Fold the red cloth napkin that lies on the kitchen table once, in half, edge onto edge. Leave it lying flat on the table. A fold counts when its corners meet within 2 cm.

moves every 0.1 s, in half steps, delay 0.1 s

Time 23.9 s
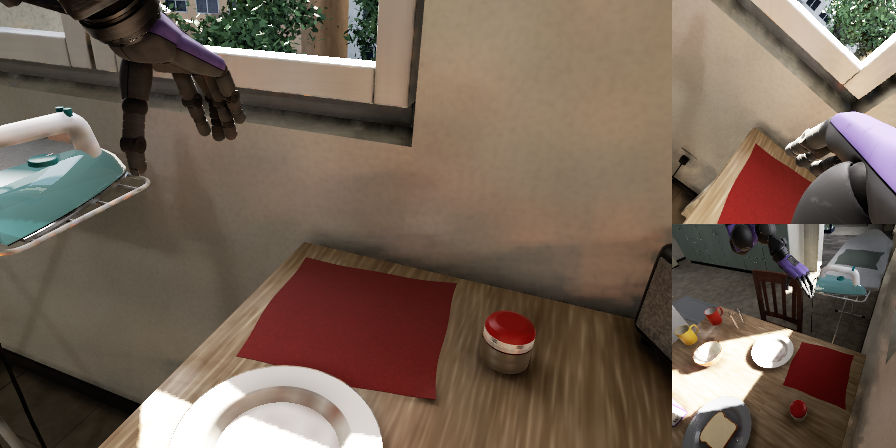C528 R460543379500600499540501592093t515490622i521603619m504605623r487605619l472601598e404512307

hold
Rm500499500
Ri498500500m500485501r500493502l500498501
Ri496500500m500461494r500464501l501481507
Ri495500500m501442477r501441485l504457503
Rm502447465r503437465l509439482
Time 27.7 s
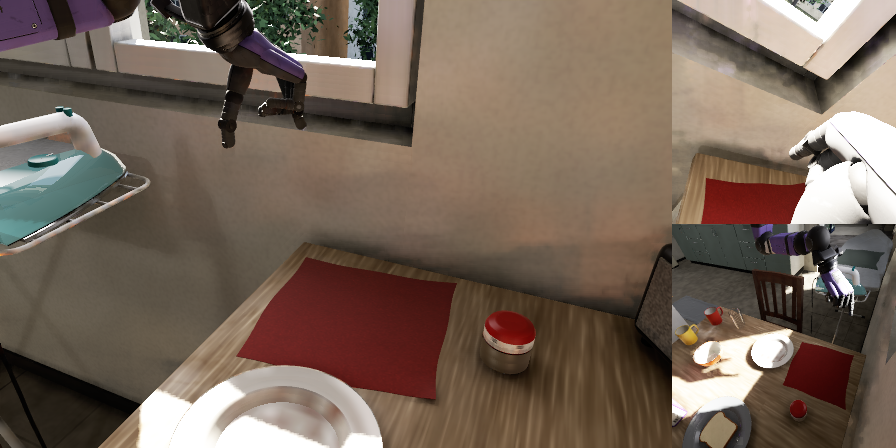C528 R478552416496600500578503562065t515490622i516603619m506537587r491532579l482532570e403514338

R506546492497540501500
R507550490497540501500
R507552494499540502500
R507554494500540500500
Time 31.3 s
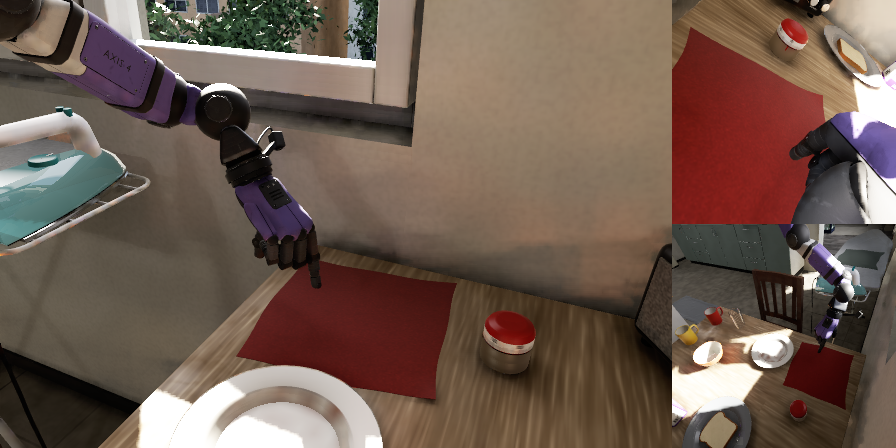C528 R484600409494600505577508436065t515490622i516603619m506537587r491532579l482532570e421506376

R492500479 B513500500
R489500475 B513500500
R489500475 B513500500
R488500473 B514500500
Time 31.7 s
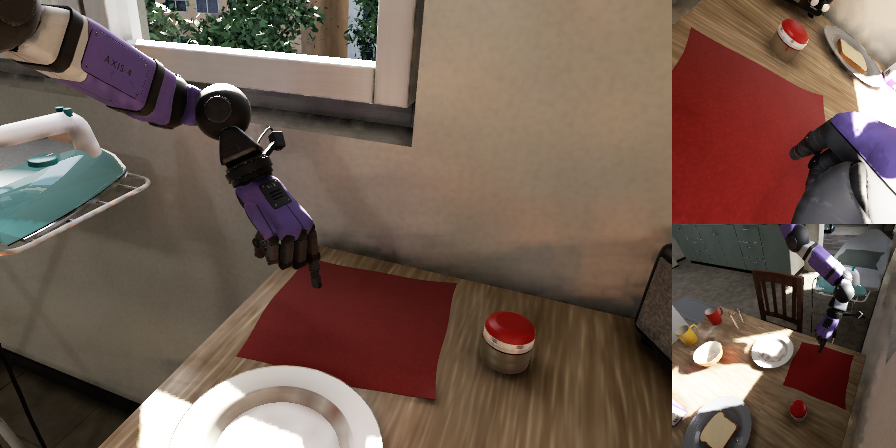C528 R484600409494600505577508436065t515490622i516603619m506537587r491532579l482532570e421508376

R488502473 B515500500
R489500471 B516500500
R487500470 B516500500
R487500470 B517500499
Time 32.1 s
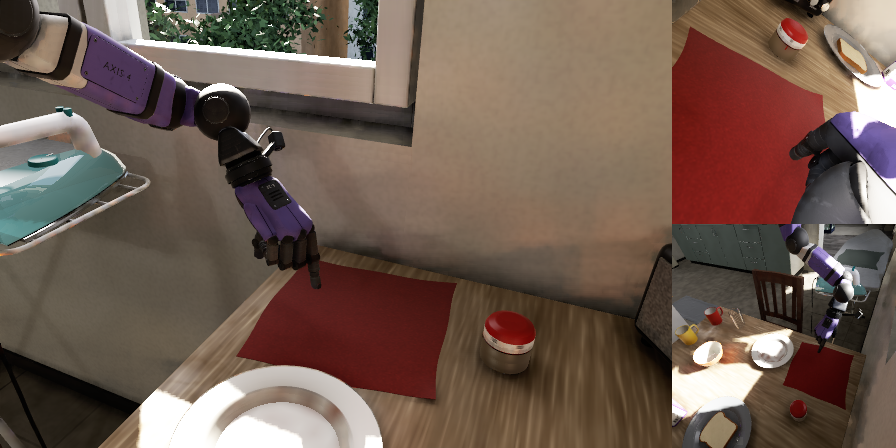C528 R484600409494600505577508436065t515490622i516603619m506537587r491532579l482532570e420510376

R486500468 B517500499
R486500468 B518500500
R486500468 B518500500
R484502467 B518500500
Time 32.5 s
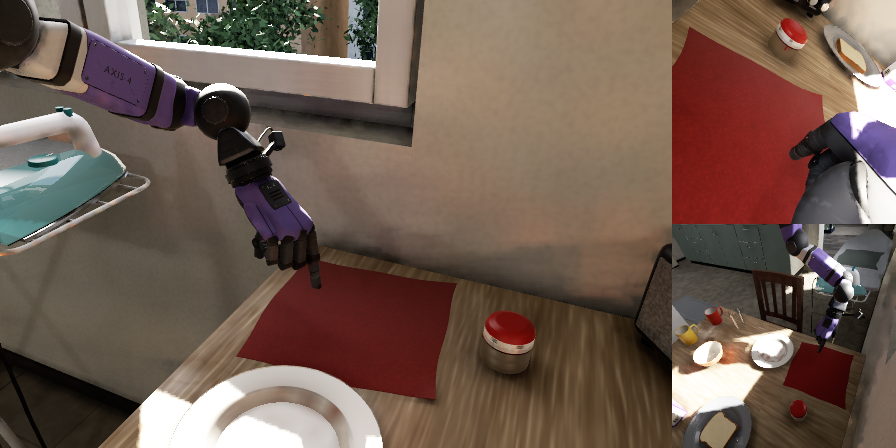C528 R484600409494600505577508436065t515490622i516603619m506537587r491532579l482532570e420512375

R485500465 B518500500
R483500464 B519500500
R486500468 B519500500
R484500467 B519500500
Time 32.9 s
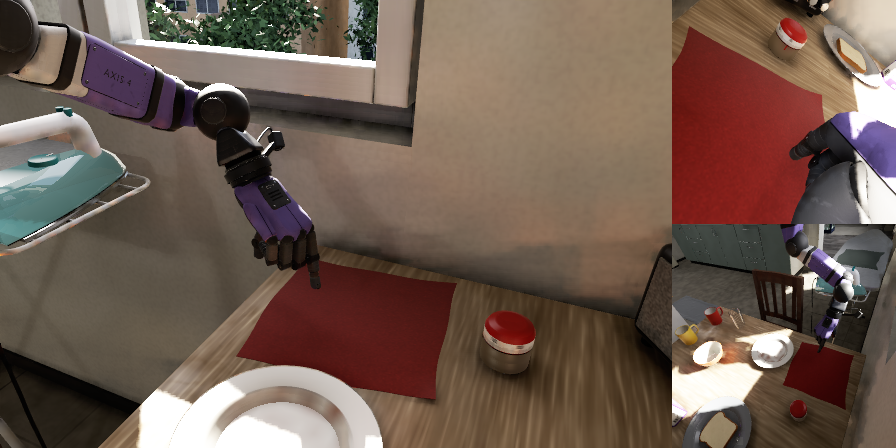C528 R484600409494600505577508436065t515490622i516603619m506537587r491532579l482532570e420514375

R485500465 B519500500
R486502463 B519500500
R487502466 B519500500
R485500465 B519500500
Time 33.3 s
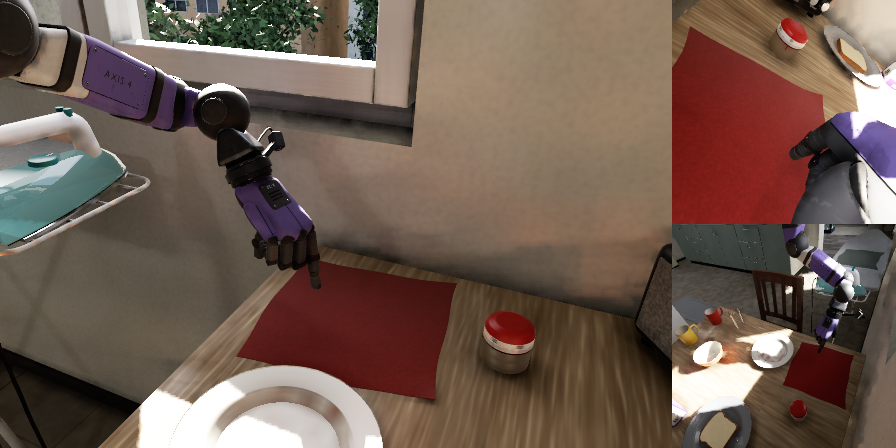C528 R484600409494600505577508436065t515490622i516603619m506537587r491532579l482532570e419514375

R484500467 B519500500
R484500467 B518500500
R484500467 B518500500
R485500465 B517500499
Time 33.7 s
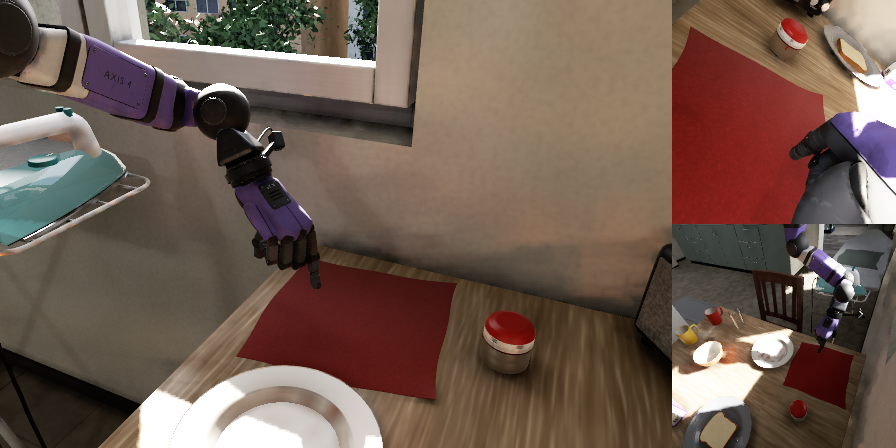C528 R484600409494600505577508436065t515490622i516603619m506537587r491532579l482532570e419514375

R488500468 B517500499
R488500468 B517500500
R487500470 B517500500
R486500472 B516500500
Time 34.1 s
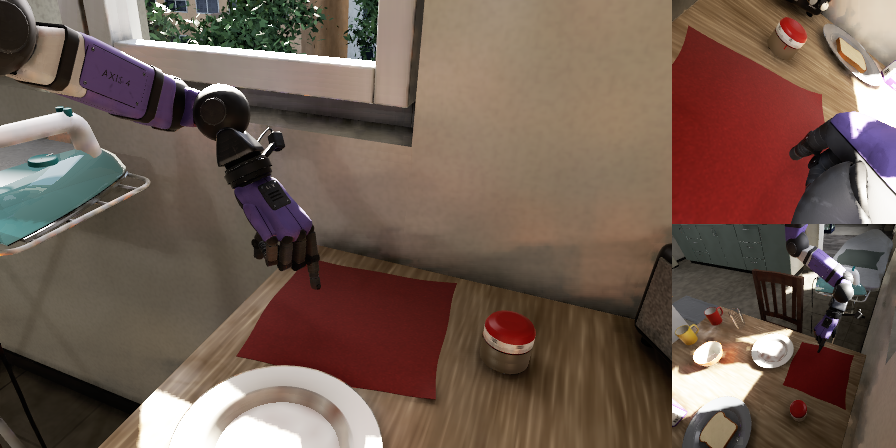C528 R484600409494600505577508436065t515490622i516603619m506537587r491532579l482532570e419514376

R487500470 B515500500
R488500473 B515500500
R490500474 B514500500
R490500478 B513500500
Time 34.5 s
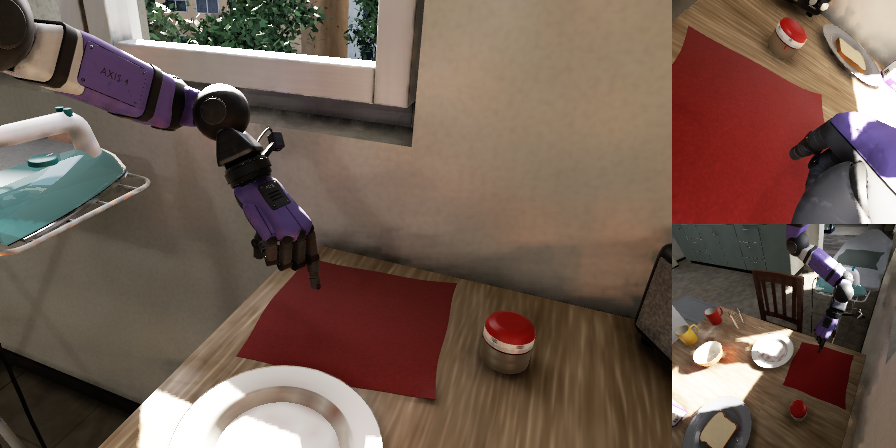C528 R484600409494600505576508436065t515490622i516603619m506537587r491532579l482532570e418513376

R488500477 B512500500
R490500478 B512500500
R492500479 B512500500
R493500482 B511500500
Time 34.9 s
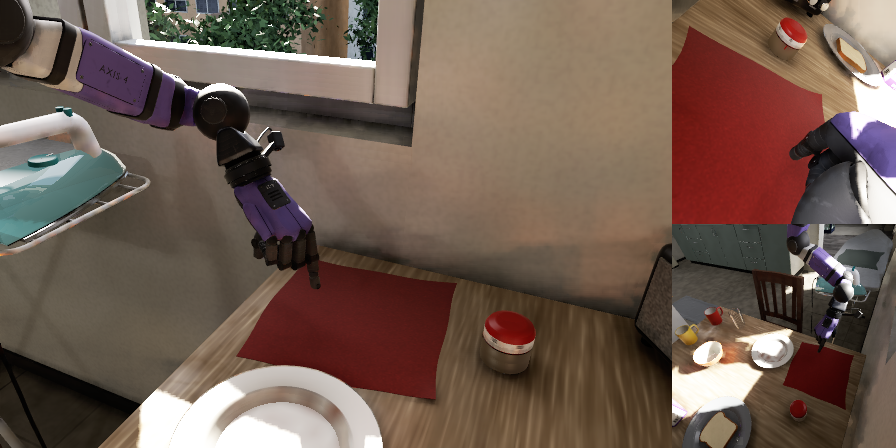C528 R484600409494600505577508436065t515490622i516603619m506537587r491532579l482532570e418512377

R492500483 B509500500
R492502483 B508500500
R494502484 B507500500
R496500489 B506500500
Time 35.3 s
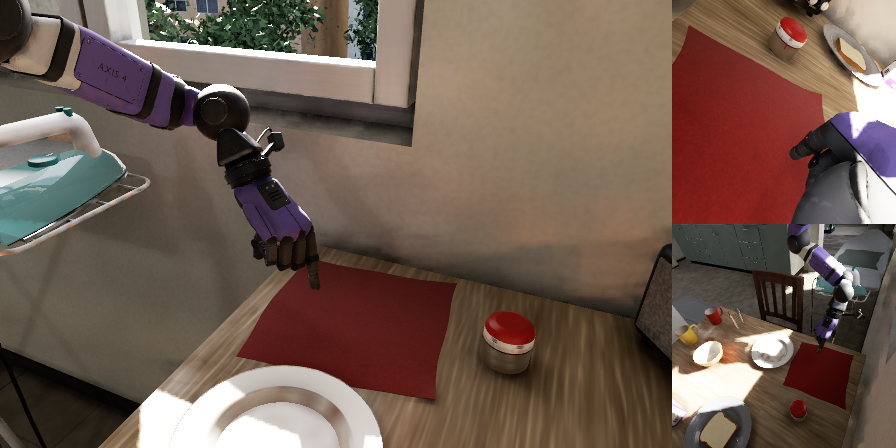C528 R484600409494600505576508436065t515490622i516603619m506537587r491532579l482532570e417511377

R497498492 B505500500
R495500491 B505500500
R498500495 B504500500
R497500497
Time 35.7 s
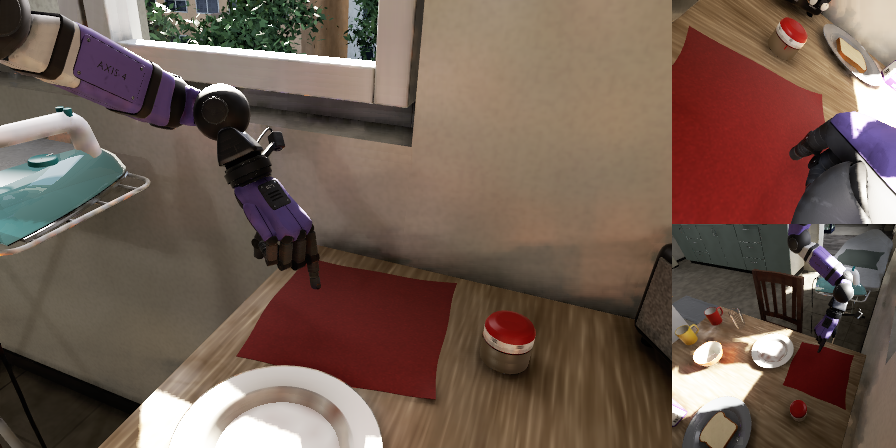C528 R484600409494600505576508436065t515490622i516603619m506537587r491532579l482532570e417511378

R499500497 B501500500
R499500497
hold
hold
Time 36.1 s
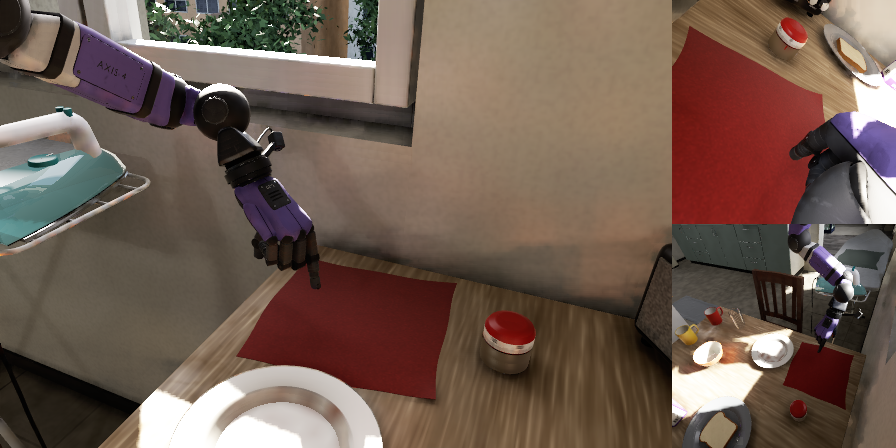C528 R484600409494600505577508436065t515490622i516603619m506537587r491532579l482532570e417510378

hold
hold
R498522499500496500500
R497542497500494500500
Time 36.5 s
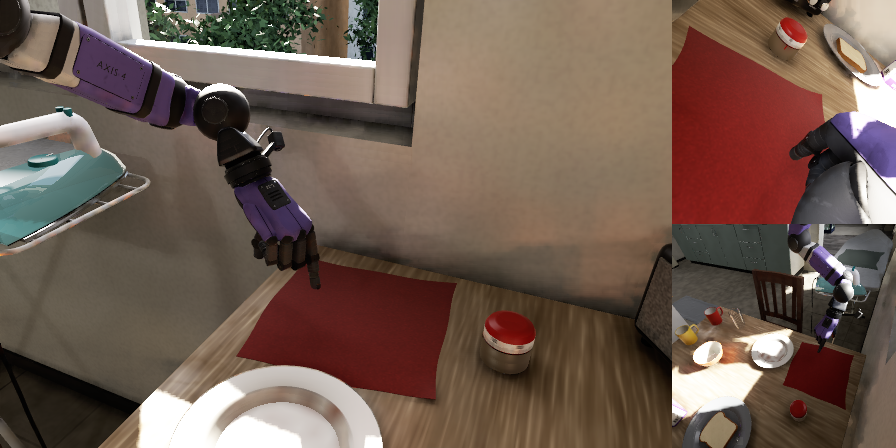C528 R484600409494600505577508436065t515490622i516603619m506537587r491532579l482532570e417510378

R495550496
R498542499
R499534502
R500528500
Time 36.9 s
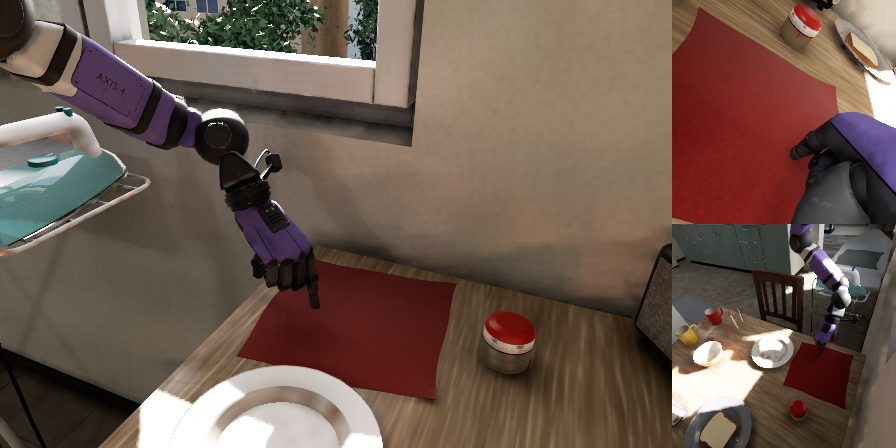C528 R483610408494600504578508438065t515490622i516603619m506537587r491532579l482532570e417511380

R500524500
R500522500
R500514500
R498512499502498501500
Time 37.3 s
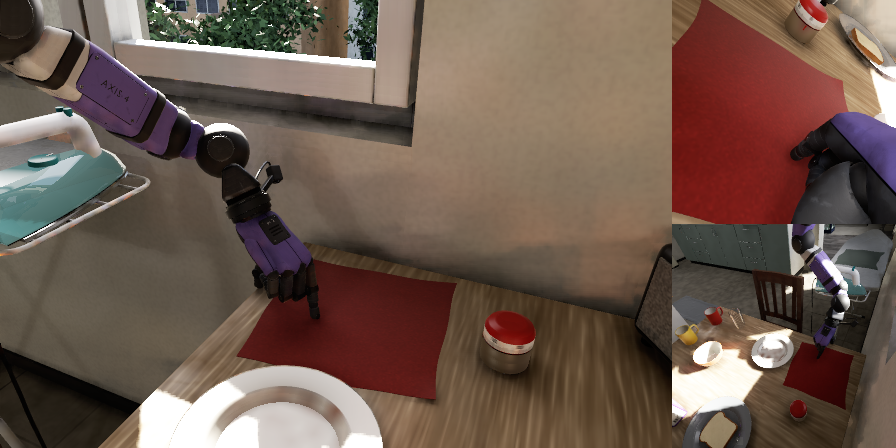C528 R484613409495600504578507438065t515490622i514604618m506537587r491532579l482532570e418512382

hold
hold
R497508497i503499501
hold
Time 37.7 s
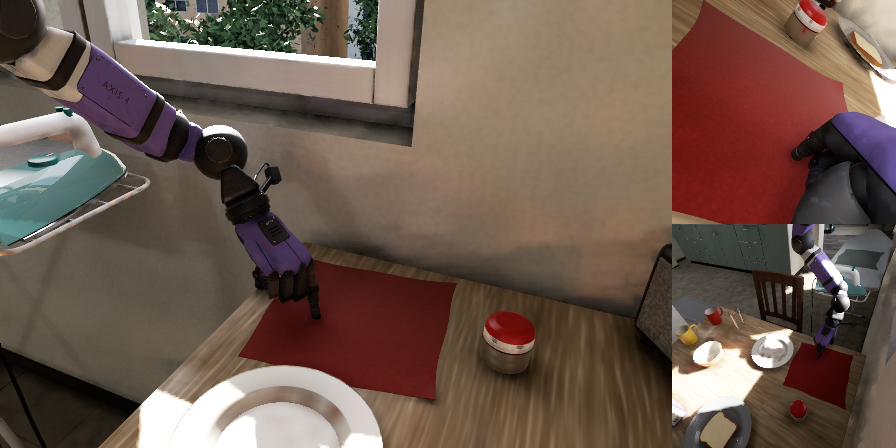C528 R484614409496600504579506438065t515490622i514604618m506537587r491532579l482532570e418512382

hold
R480504506i503499501
R461502513
R448502519i502497501
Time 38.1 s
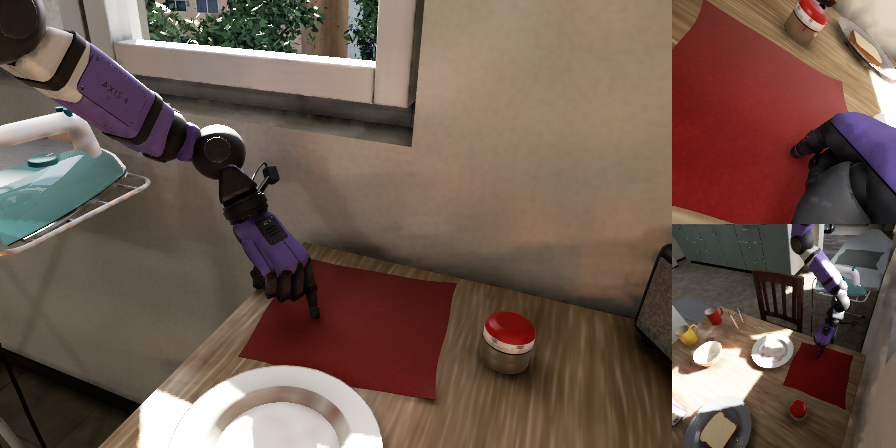C528 R482614409496600504579506438066t515490622i516606618m506537587r491532579l482532570e419511381

R447502520502500505500i501496502
R449502521i500495502
R453500518i500494502
R467492511i499493503
